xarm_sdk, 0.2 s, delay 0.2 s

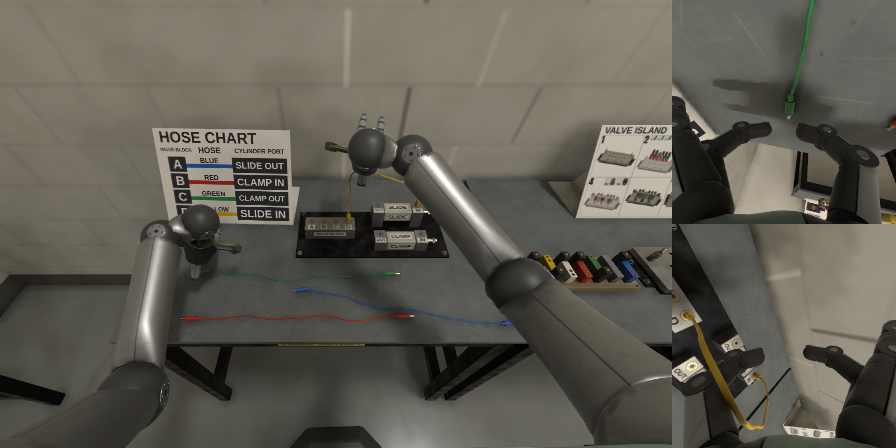R 759 -96 266, 76 -10 -65, 63 -17 76, 40, tips 0 -30 129, 23 103 129, 0 28 131, -23 102 129. L 586 366 50, 17 37 -91, -99 5 -16, 25, tips 0 22 129, 23 -103 129, 0 -21 130, -23 -102 129. Base. Camera 134 -1 722, 66 -2 -75, -3 -100 0
right.set_servo_cartesian([758.7, -96.3, 266.2, 130.3, -4.0, 79.2])
right.set_gripper_position(270)
right.move_thumb(0.0, -29.8, 128.8)
right.move_index(23.0, 102.7, 129.1)
right.move_middle(0.0, 28.0, 130.9)
right.move_ring(-23.0, 102.2, 129.5)
left.set_servo_cartesian([586.0, 366.0, 50.0, -170.0, 21.8, -89.2])
left.set_gripper_position(168)
left.move_thumb(0.0, 22.0, 129.2)
left.move_index(23.0, -102.8, 128.8)
left.move_middle(0.0, -20.6, 130.2)
left.move_ring(-23.0, -102.1, 129.1)
base.move(0.0, 0.0, 0.0)

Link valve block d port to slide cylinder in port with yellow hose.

right.set_servo_cartesian([758.5, -96.0, 266.0, 130.3, -3.9, 79.2])
right.move_thumb(0.0, -29.7, 128.6)
right.move_index(23.0, 102.9, 129.5)
right.move_middle(0.0, 28.0, 130.8)
right.move_ring(-23.0, 102.5, 129.2)
left.set_servo_cartesian([584.8, 374.6, 44.5, -174.4, 21.9, -88.8])
left.set_gripper_position(170)
left.move_thumb(0.0, 21.9, 129.3)
left.move_index(23.0, -103.3, 128.1)
left.move_middle(0.0, -21.2, 129.7)
left.move_ring(-23.0, -101.5, 129.7)
